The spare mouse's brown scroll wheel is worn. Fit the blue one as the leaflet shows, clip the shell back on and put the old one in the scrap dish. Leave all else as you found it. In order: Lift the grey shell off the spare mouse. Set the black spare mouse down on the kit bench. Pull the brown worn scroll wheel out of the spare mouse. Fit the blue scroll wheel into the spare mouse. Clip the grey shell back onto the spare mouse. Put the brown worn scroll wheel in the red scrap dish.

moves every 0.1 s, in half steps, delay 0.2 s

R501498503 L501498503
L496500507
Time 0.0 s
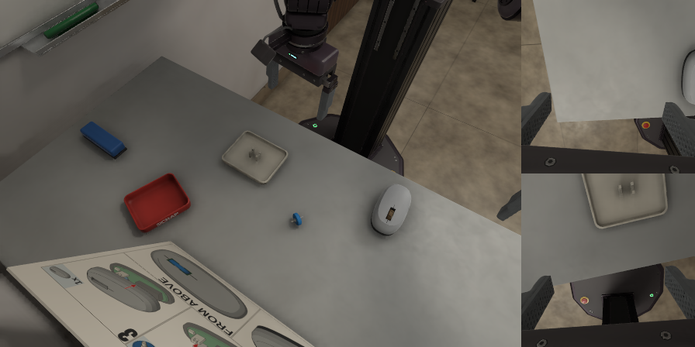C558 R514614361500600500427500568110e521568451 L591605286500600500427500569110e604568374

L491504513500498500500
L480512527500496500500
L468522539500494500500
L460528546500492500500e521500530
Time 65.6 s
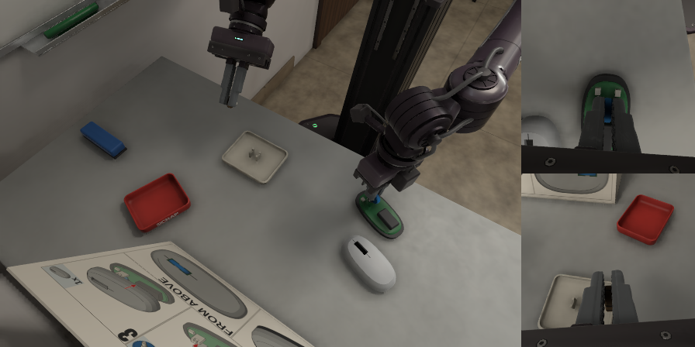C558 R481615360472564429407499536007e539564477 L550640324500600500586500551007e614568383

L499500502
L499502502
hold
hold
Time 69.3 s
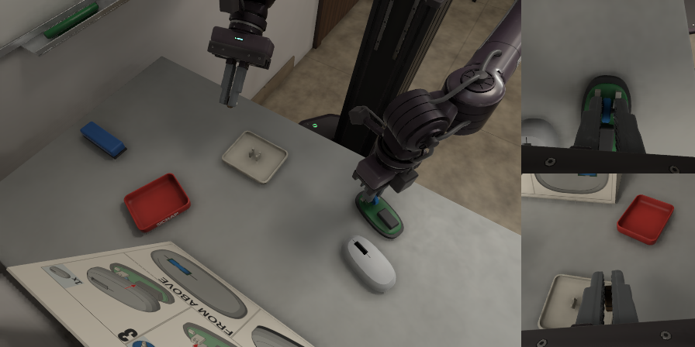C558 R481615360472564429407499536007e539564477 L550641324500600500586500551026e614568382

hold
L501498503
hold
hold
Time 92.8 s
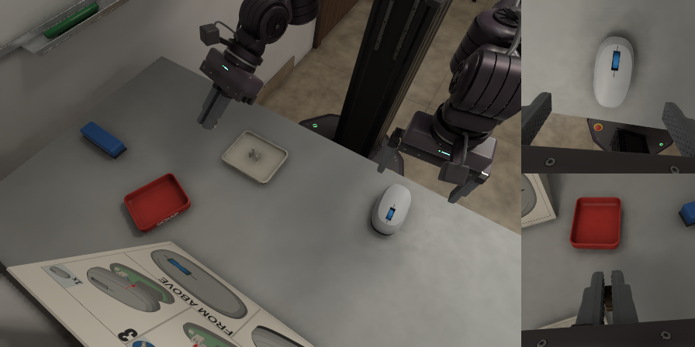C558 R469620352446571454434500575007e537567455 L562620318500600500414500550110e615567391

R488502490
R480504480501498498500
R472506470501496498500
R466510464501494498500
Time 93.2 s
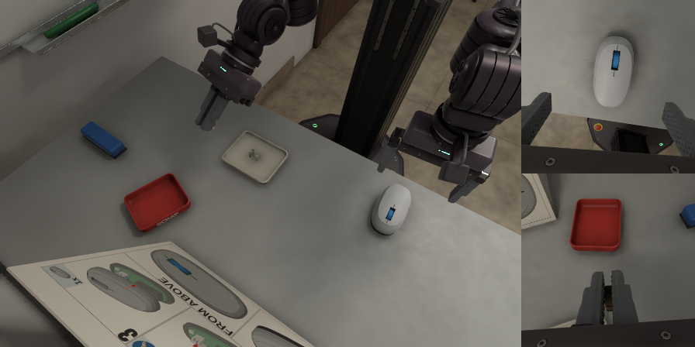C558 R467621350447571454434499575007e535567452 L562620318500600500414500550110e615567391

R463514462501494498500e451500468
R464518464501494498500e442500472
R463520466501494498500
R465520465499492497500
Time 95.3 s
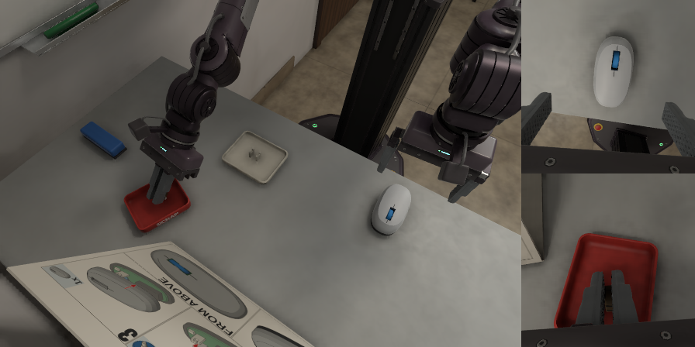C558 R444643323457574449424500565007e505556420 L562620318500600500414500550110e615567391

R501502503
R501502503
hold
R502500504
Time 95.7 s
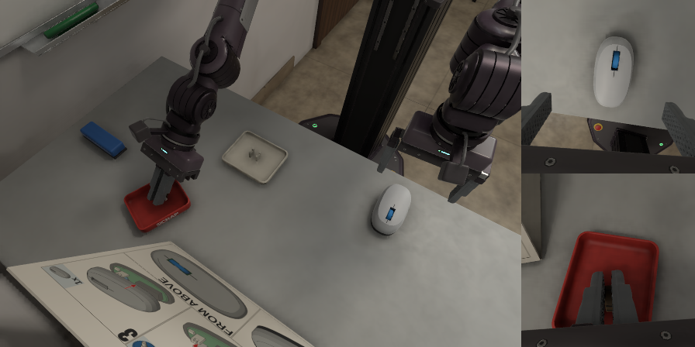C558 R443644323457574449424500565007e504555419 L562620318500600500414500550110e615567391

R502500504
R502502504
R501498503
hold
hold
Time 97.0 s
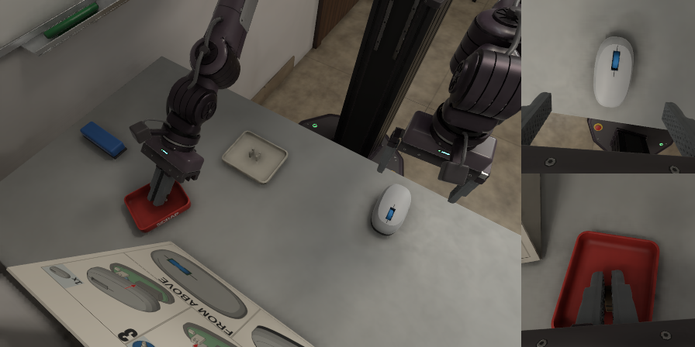C558 R444644323457574449424500565007e504555419 L562620318500600500414500550110e615567391

R501496503
hold
hold
hold
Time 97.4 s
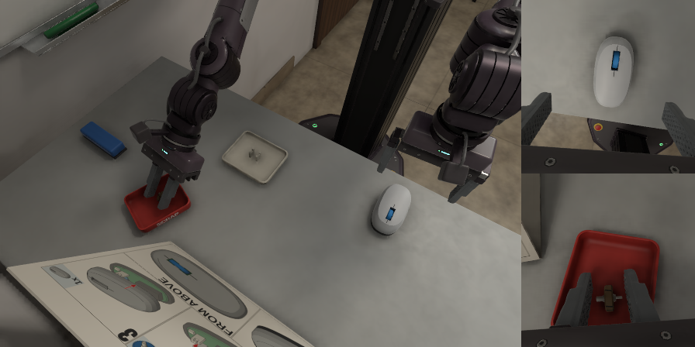C558 R444644323457575449424500565031e504555419 L562620318500600500414500550110e615567391

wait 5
R501496503
hold
hold
R502488504
R503480507
R506466509
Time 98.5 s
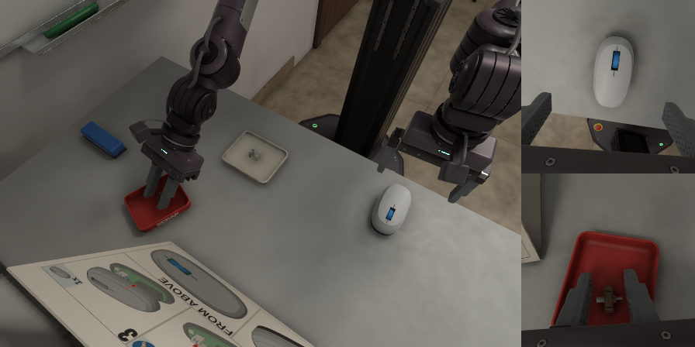C558 R444642323457574449424500565031e505555420 L562620318500600500414500550110e615567391

R510456511
R513454513502500501500
R517458518503500499500
R521462523504500498500
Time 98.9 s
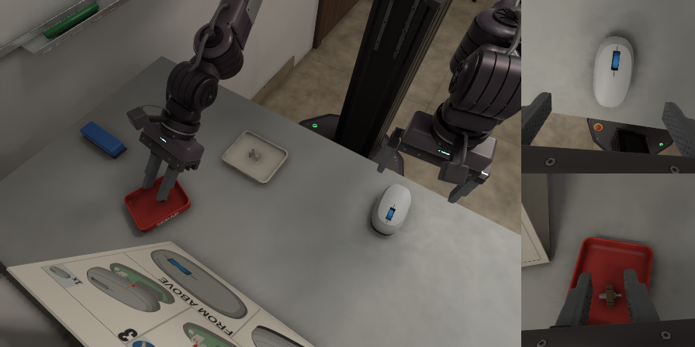C558 R445635325457575450424499565031e510561427 L562620318500600500414500550110e615567391

R522464529505500496500
R527466532
R530468534502500497500
R534472539505500496500
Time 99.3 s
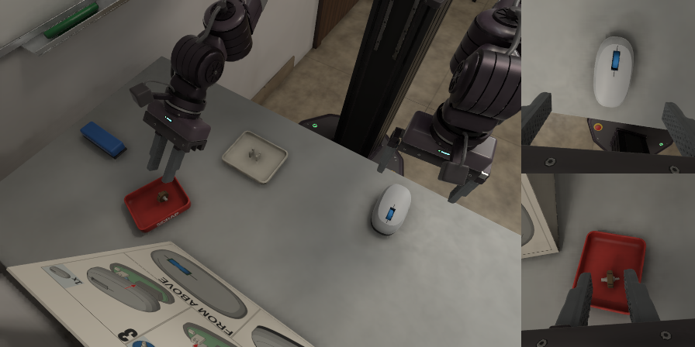C558 R450627331458577452424499565031e515564435 L562620318500600500414500550110e615567391

R536474543505500496500
R538480544504500498500
R536484543504500498500
R528492535
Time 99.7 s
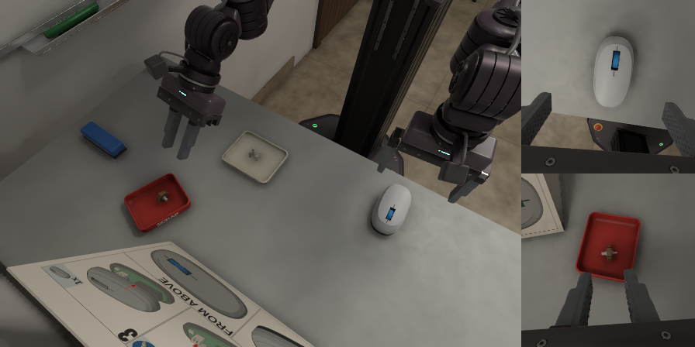C558 R458621340460580454424499565031e521567445 L562620318500600500414500550110e615567391

R519496522501500498500
R510498511
hold
hold
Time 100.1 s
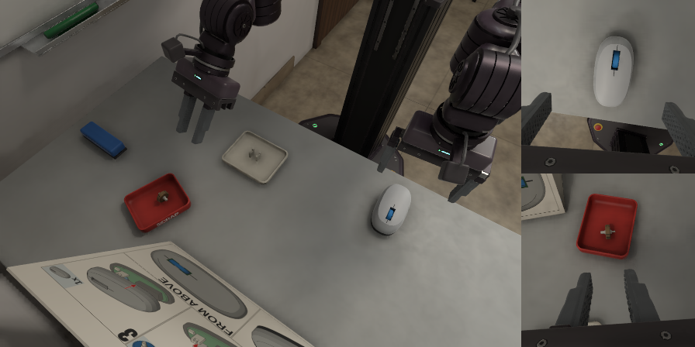C558 R463620345461581455424499565031e524568450 L562620318500600500414500550110e615567391

hold
hold
hold
hold
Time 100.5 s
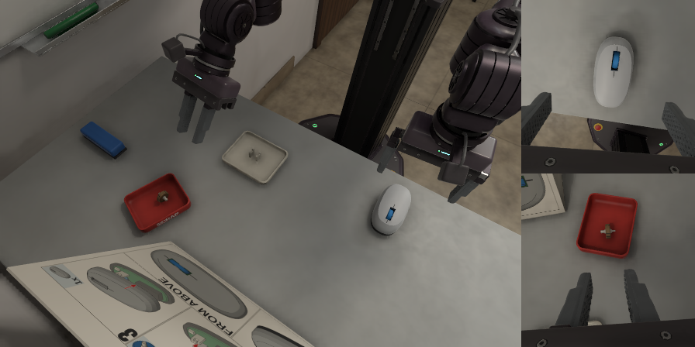C558 R463620345461581456424499565031e524568450 L562620318500600500414500550110e615567391

hold
hold
R501500503
hold
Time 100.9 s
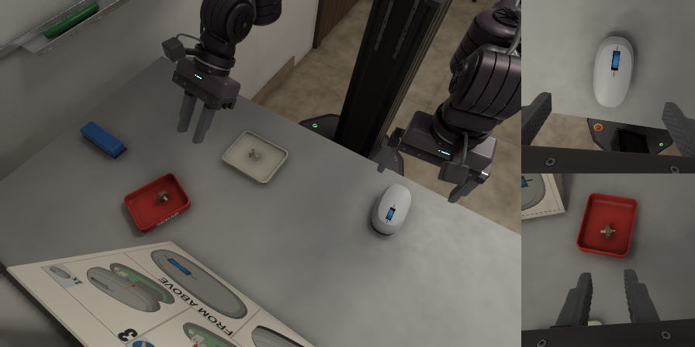C558 R463620345461581456424499565031e524568450 L562620318500600500414500550110e615567391

done
